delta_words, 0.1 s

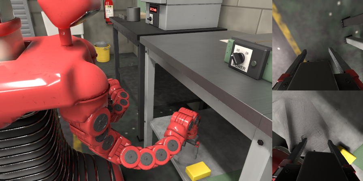R 267 761 771, 7 99 12, 76 2 -65, 74. L -208 802 1155, 0 100 0, 100 0 2, 80. Camera 1087, 0 45 89, 100 1 0

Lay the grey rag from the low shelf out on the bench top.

R right 16 up 12 near 10 tipaway 0 close 10 L right 0
